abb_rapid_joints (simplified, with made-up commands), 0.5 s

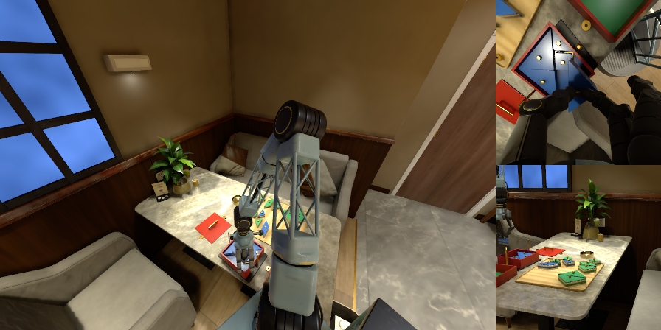R joints 50 39 33 143 -83 21 -90, 419 -124 209, 0 0 -100, -87 49 0, 8, tips 0 -17 175, 30 95 176, 0 14 177, -30 95 176. Torso joints 660. Base. Camera 11 151 1082, 67 -50 -55, -60 -80 0
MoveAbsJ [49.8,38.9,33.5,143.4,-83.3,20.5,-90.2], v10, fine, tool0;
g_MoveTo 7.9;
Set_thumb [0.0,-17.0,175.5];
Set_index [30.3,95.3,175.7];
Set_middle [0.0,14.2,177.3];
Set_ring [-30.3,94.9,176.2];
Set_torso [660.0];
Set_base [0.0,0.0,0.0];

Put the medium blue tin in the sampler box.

MoveAbsJ [47.3,49.2,29.5,141.3,-106.0,22.9,-70.4], v150, fine, tool0;
g_MoveTo 0.0;
Set_thumb [0.0,-8.7,171.6];
Set_index [30.3,94.9,175.9];
Set_middle [0.0,1.0,172.2];
Set_ring [-30.3,95.5,175.8];
